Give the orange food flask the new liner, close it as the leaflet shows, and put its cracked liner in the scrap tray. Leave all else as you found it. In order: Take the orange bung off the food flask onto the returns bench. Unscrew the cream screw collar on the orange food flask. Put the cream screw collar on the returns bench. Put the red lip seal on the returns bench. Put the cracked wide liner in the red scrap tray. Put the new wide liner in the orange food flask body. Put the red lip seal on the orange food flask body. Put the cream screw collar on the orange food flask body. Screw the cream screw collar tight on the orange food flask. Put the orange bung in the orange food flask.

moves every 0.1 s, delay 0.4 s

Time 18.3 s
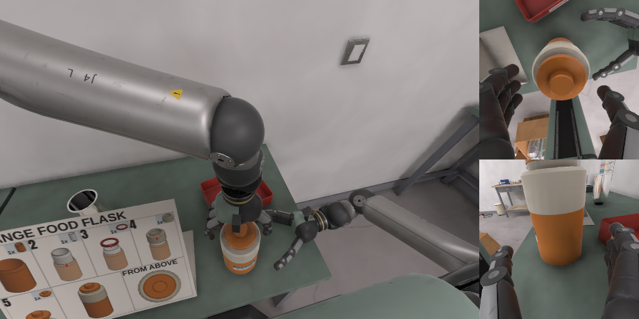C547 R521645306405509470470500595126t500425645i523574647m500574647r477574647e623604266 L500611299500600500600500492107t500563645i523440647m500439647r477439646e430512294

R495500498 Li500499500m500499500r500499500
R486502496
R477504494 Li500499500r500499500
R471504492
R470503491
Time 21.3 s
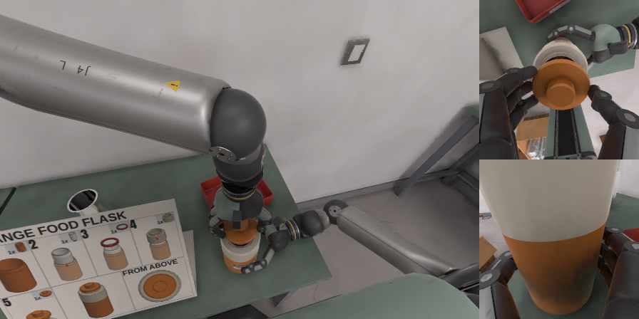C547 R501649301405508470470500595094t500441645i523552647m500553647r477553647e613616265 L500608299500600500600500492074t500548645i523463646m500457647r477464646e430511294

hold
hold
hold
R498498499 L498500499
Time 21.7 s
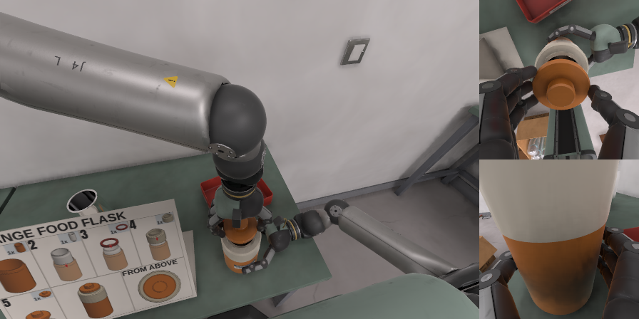C547 R501648300405508470470500595094t500441645i523552647m500553647r477553647e614615265 L500607299500600500600500492074t500549645i523463646m500457647r477464647e430510293

hold
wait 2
L493495510
L486491524500499500500
L477490535500498500500e484495493
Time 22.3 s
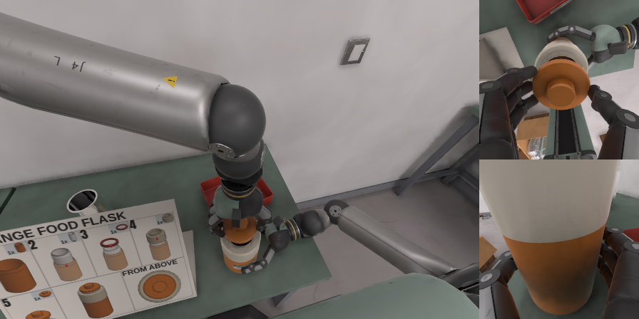C547 R501648300405508470470500595094t500441645i523552647m500553647r477553647e613616265 L500607299500600500600500492074t500549645i523463646m500457647r477464647e430510293

L471491541500497500500e483496493
L466493545500497500500e483499495
L464497545500497500500e485502497
R500499498 L460502544501496500500
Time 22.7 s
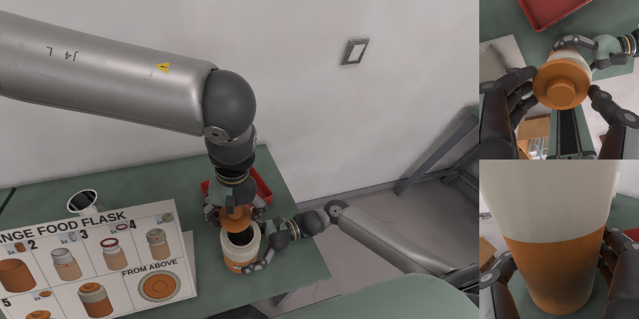C547 R501648300405508470470500595094t500441645i523552647m500553647r477553647e613616265 L496605306499600500600500493074t500549645i523463646m500457647r477464647e427510293

L456506542501496500500
L454510538501496500500
L453513535501496500500
L453516531501496500500
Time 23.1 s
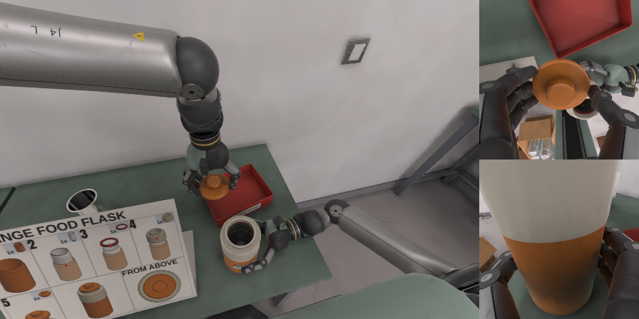C547 R501648300405508470470500595094t500441645i523552647m500553647r477553647e614615265 L481603326500600499600500497074t500549645i523463646m500457647r477464647e420508290

L451520528501496501500
L451524524501496501500
L451527521500496500500
L452529518500496500500
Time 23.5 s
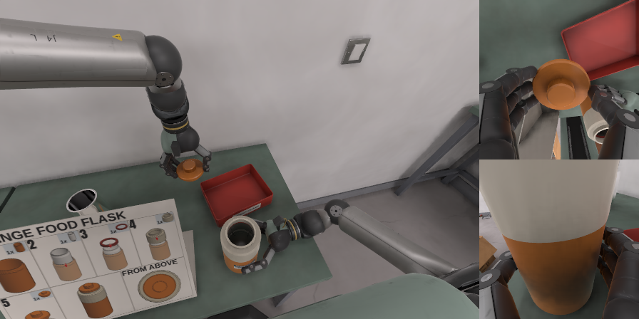C547 R501648300405508470470500595094t500441645i523552647m500553647r477553647e614615265 L461608343500600499600500503074t500549645i523463646m500457647r477464647e413513290

L452531517501496500500
L453533515501496500500
L455534512501496500500e490531505
L457537509501496501500e489538504
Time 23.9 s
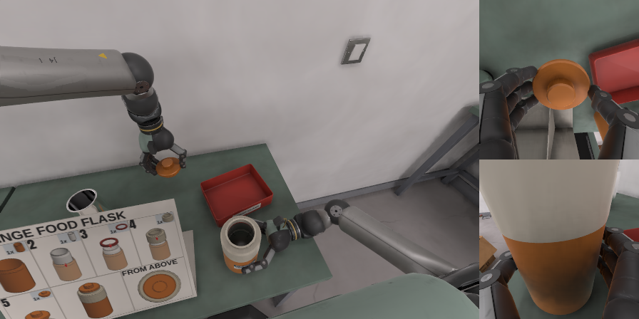C547 R501648300405508470470500595094t500441645i523552647m500553647r477553647e614615265 L440619354500600499600500510074t500549645i523463646m500457647r477464647e408520291

L459539506501497501500e492538504
L463539503501497500500
L469537501501498500500
L482529499
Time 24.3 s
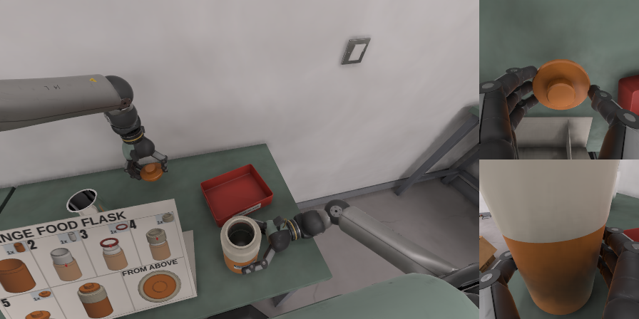C547 R501648300405508470470500595094t500441645i523552647m500553647r477553647e614615264 L419635361500600499599500516074t500549645i523463646m500457647r477464647e403532293

L492521499t500484499i500507499m500512499r500507499
L499511500t500495500i500502500m500504500r500502500
L500504499t500501500i500499500m500499500r500499500
L500500499500499500500
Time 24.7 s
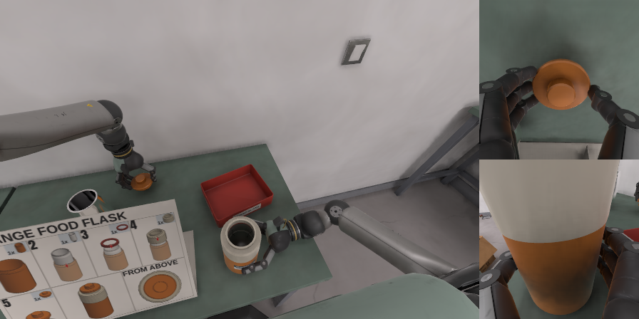C547 R501648300405508470470500595094t500441645i523552647m500553647r477553647e614615264 L405652362500600499598500519074t500549645i523463646m500457647r477464647e401546294

Li500499500m500499500r500499500
Lt500501500i500499500m500499500r500499500
Lt500503500i500497500m500497500r500497500
Lt500506500i500490500m500493500r500490500
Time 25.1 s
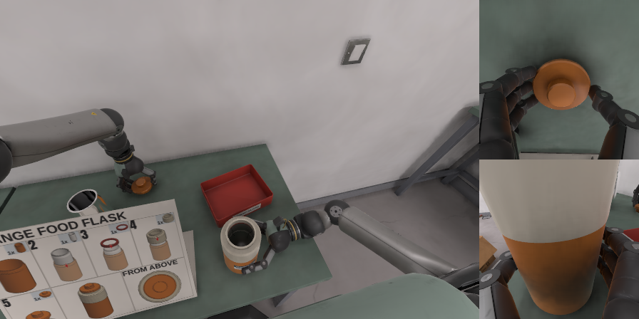C547 R501648300405508470470500595094t500441645i523552647m500553647r477553647e614615265 L404657362500600500598500519077t500550645i523462646m500456647r477463647e401551294

Lt500510500i500485500m500491500r500484500
Lt500509500i500485500m500490500r500483500
Lt500506500
Lt500501500
Lt500499500m500499500r500498500
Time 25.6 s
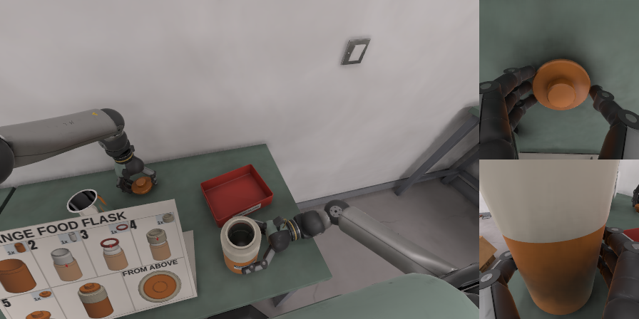C547 R501648300405508470470500595094t500441645i523552647m500553647r477553647e614615265 L404657362500600499598500520082t500553645i523458646m500453647r477460647e402551294

Lt500496500i500501500m500502500r500501500
L500488499t500501500i500498500m500498500r500498500
L500474499t500505500i500495500m500495500r500495500
L509462495500505500500t500509500i500491500m500491500r500491500
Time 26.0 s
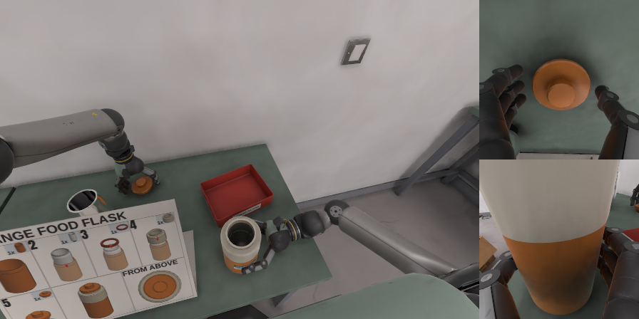C547 R501648300405508470470500595094t500441645i523552647m500553647r477553647e614615265 L404657362500600499598500520099t500560645i523444647m500444647r477444647e402551294

L523456489500512500500t500510500i500489500m500489500r500489500
L535458483500517500500t500508500i500490500m500490500r500491500
L544464479500521500500t500506500i500494500m500494500
L550469475500525500500t500504500
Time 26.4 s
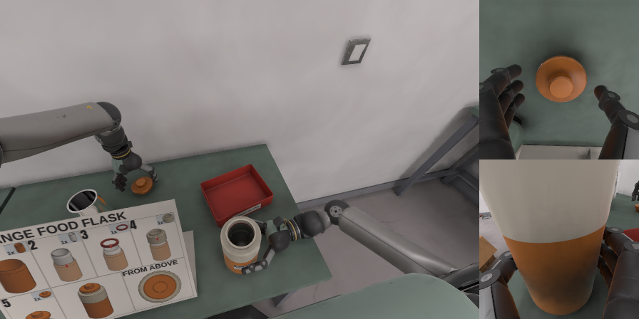C547 R501648300405508470470500595094t500441645i523552647m500553647r477553647e614615264 L404650362500600499598500519102t500561645i523441647m500441647r477441647e401547294

L552472472499526500500
L553475471499527500500
L554477470499529499500
L552478470499530499500
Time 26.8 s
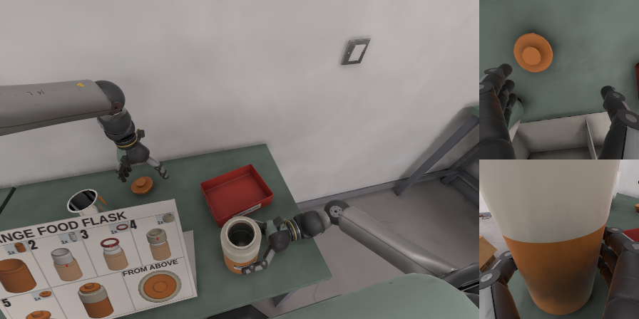C547 R501648300405508470470500595094t500441645i523552647m500553647r477553647e614615265 L421633355499600501600501491122t500570645i523430647m500430647r477430647e398533290

L551478470499531500500
L549480469500530500500
L549482467500530499500
L550485464499530499500
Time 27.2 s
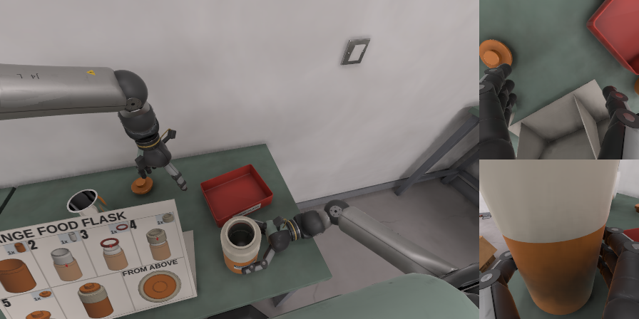C547 R501648300405508470470500595094t500441645i523552647m500553647r477553647e614615265 L444622343499600500586501450124t500572645i523430647m500430647r477430647e401522288

L549487462499529500500e528484502
L547490461499527500500e528486501
L547491459499525499500e529489502
L546494458500523499500
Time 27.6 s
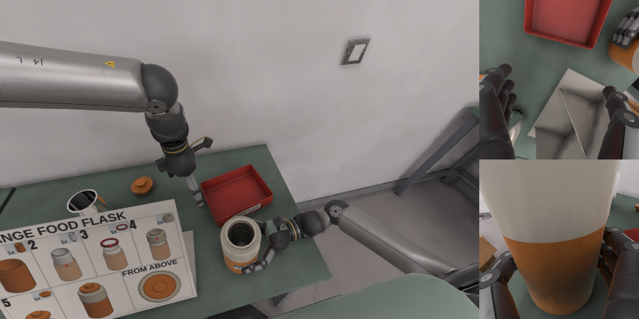C547 R501648300405508470470500595094t500441645i523552647m500553647r477553647e614615265 L466614329499600501554501416124t500572645i523430647m500430647r477430647e409514288

L543498458500520499500
L532505466499515500500
L520510477499510500500
L510509488500505499500
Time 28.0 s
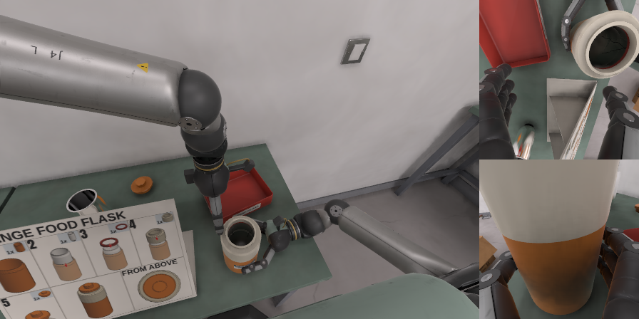C547 R501648300405508470470500595094t500441645i523552647m500553647r477553647e614616265 L488610312499600500517500401124t500572645i523430647m500430647r477430647e422507289

L503504495
hold
hold
L499507499
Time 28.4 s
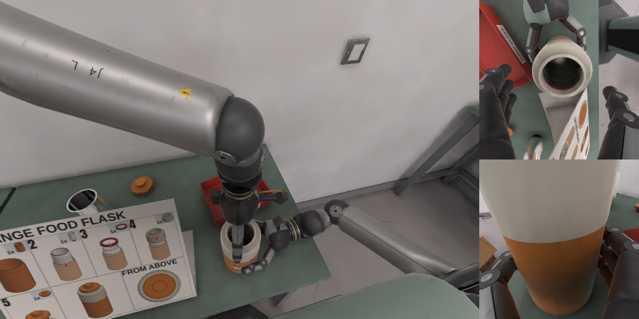C547 R501648300405508470470500595094t500441645i523552647m500553647r477553647e613616265 L500613300499600500496500400124t500572645i523430647m500430647r477430647e433506291

L500516499t500498500i500502500m500501500r500501500
L500520500t500494500i500505500m500505500r500505500
L499519499t500491500i500508500m500508500r500508500
L499516498500500500500t500489500i500510500m500510500r500510500
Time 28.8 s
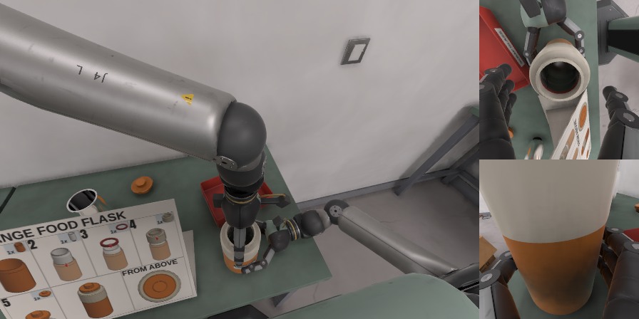C547 R501648300405508470470500595094t500441645i523552647m500553647r477553647e614616265 L501613300500600500496500400124t500572645i523430647m500430647r477430647e434507292

L499512498t500491500i500511500m500511500r500511500
L499506498t500493500i500511500m500511500r500511500
Lt500499501i500499500m500499500r500499500
Lt500491503i500503501m500504501r500503501
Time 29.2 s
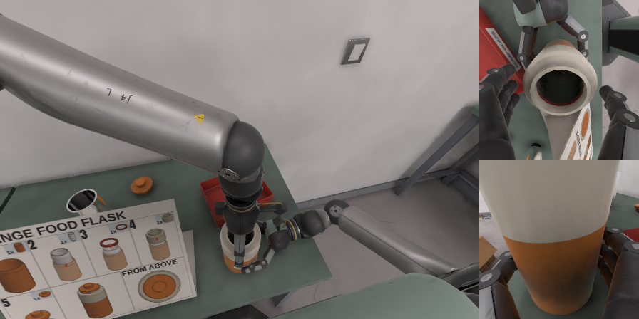C547 R501648300405508470470500595094t500441645i523552647m500553647r477553647e613615265 L501622299500600500496500400112t500565645i523436647m500436647r477436647e436512295

Lt500477503i500509502m500511502r500508502
L499500499500498500500t500469501i500515501m500517502r500515501
R500498499500502500500 L499500500500486500500m500518501
R500498499500504500500 L499500500501472500500t500467497i500517499m500523500r500516499
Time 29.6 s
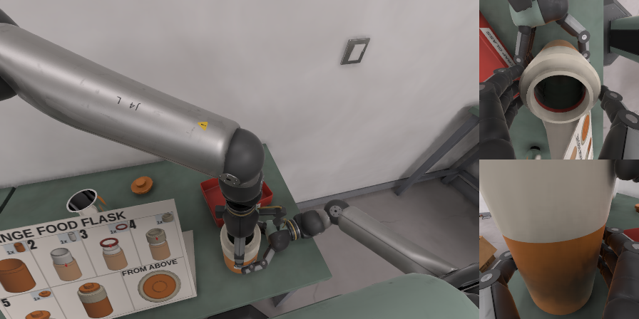C547 R501648300405508470470500595094t500441645i523552647m500553647r477553647e613615265 L501624299500600500496500400102t500561645i523444647m500441647r477444647e437514296

R499498498500506500500 L498500499501457500500r500517499
R499498497500508500500 L497500499500446500500m500523500
R500498498501509500500 L497499498500441500500r500515500
R501498498501508500500 L498499498500440501500e497511504
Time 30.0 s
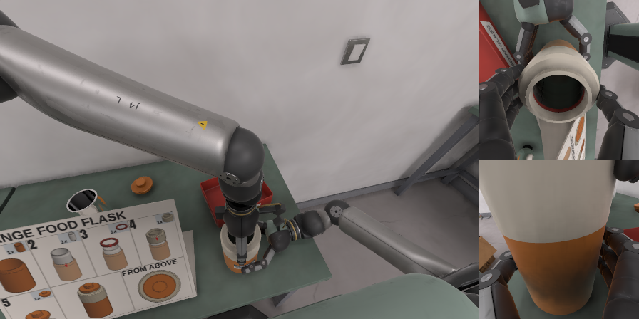C547 R501648300405508471471500596094t500441645i523552647m500553647r477553647e614615264 L501624299500600499509499400098t500558647i523447648m500442647r477447648e436514296

R501498498500508500500 L499500498500440501500t500469499i500514500m500520500r500514500e499510504
R500498499500508500500 L499500498501442501500
R500499499500507500500 L499500498501442501500t500471499i500512500m500519500r500512500
R500499498500507500500 L499500497500442500500t500473499m500518500e501501500
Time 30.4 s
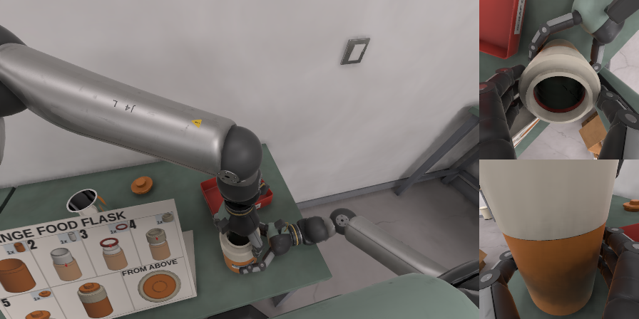C547 R501648300402508481481500598094t500441645i523553647m500553647r477553647e615615258 L500624299500600499578499437097t500558646i523448647m500443647r477448647e433519298

R500499499500507500500 L499500497500442500500t500474500i500511500r500511500e501498499
R501498499500507500500 L499500497500442501500i500510500m500517501r500510500e501504501
R500499499500508500500 L500500498500441501500t500475500m500516501e503498500
R500499499500508500500 L500499498500442500500t500476501i500509500m500515501r500509500e502497500
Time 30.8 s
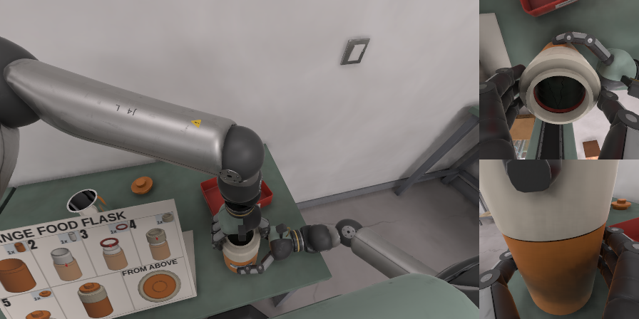C547 R501648300401509491491500600094t500441645i523552647m500553647r477553647e616615250 L501624300500600500598500520098t500559645i523448647m500443647r477448647e432524300

R500499498500507500500 L500499497500442500500t500477501e500503501
R499498499500507500500 L499499498500442500500i500509500r500509500e502498499
R499498499499508501500 L499499499499442500500e502499500
R500498498499507500500 L500499498499442500500e501502501
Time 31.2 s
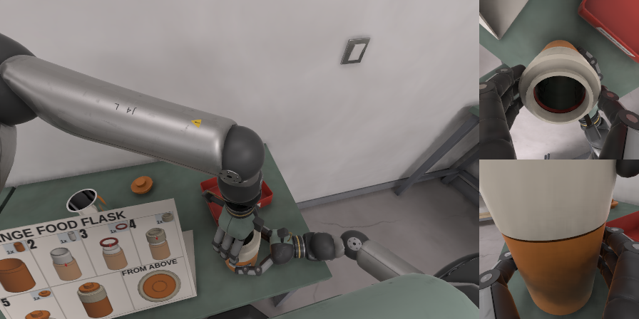C547 R501648300400509503503500600094t500441645i523552647m500553647r477553647e617615242 L501624300500600500547500588098t500559645i523448647m500443647r477448647e433523299

R500499498500507500500 L500500498500442500500e503498499
R499499499500507500500 L500500499500441501500e502501500
R499498498500507500500 L500499499500442500500e500506502
R499498498500507500500t500535499i500483500r500482500 L500499499500442500500e501499500
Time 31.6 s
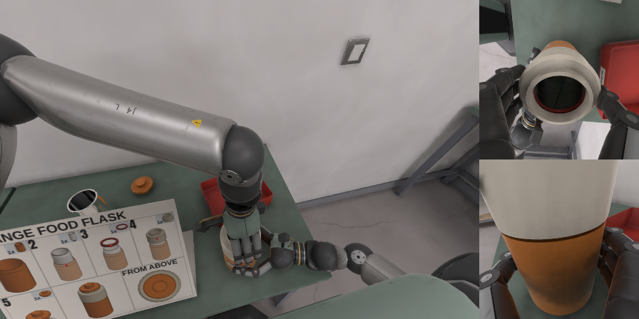C547 R501648300401508513513500599094t500441645i523552647m500553647r477553647e616614234 L501624300500600499462501592098t500559645i523448647m500443647r477448647e433523300

R499499498499507500500 L499499499500442500500e501499500
R500499498499508500500 L499499500500443500500e500502501
R500498498500508500500 L499499500500442500500e501498499
R499498498500507500500 L499500500500444500500t500483501i500507500m500512501r500507500e501500500
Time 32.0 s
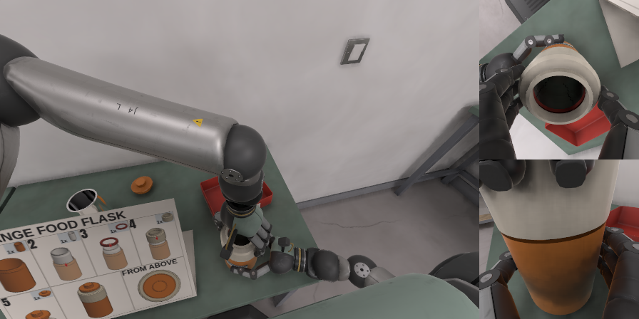C547 R501648300403508523523499597094t500441645i523552647m500553647r477553647e614614227 L501624299500600500404500528098t500559645i523448647m500443647r477448647e433524300

R499498498500506500500 L499499499500452501500t500494500i500502500m500504500r500502500e499506501
R500498498501504500500 L498499499500465500500t500501500i500499500m500499500r500499500e498507502
R500499499501502500500 L499500499500481500500
Lt500501500r500499500
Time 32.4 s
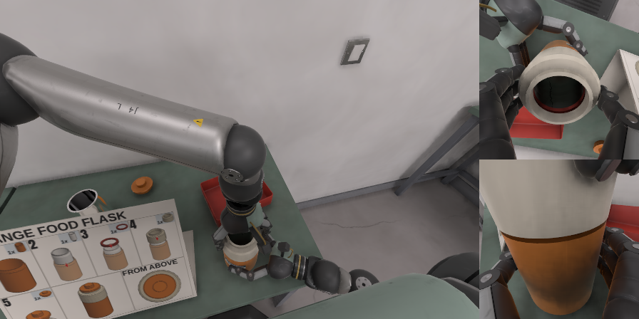C547 R501648300406509534534500594094t500441645i523552647m500553647r477553647e611613219 L501624300500600500417500445098t500559645i523448647m500443647r477448647e433523300

L499500499t500501500i500499500m500499500
Lt500503500i500497500m500497500r500497500
Lt500506500i500491500m500494500r500493500
Lt500508500i500487500m500491500r500489500
